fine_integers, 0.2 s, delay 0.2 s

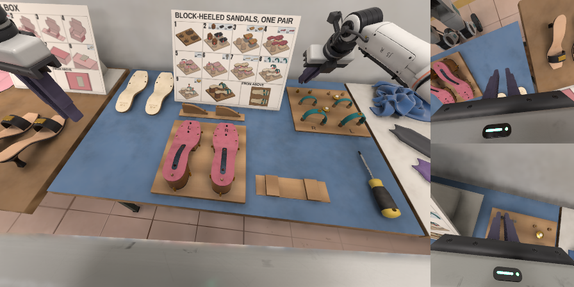R 742 -317 72, 48 1 -88, 2 -100 0, 10. L 410 360 180, 0 0 -100, 26 97 0, 19. Head 3 55. Camera 143 3 462, 57 3 -82, 5 -100 0
74209,-31737,7247,-30372,-361,-7810,1027,41027,35979,18032,4135,31135,73,1895,481,9579

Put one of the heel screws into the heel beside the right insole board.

69160,-30694,11529,-30222,-1306,-7770,813,40997,35980,18048,4134,31131,74,1895,481,9579
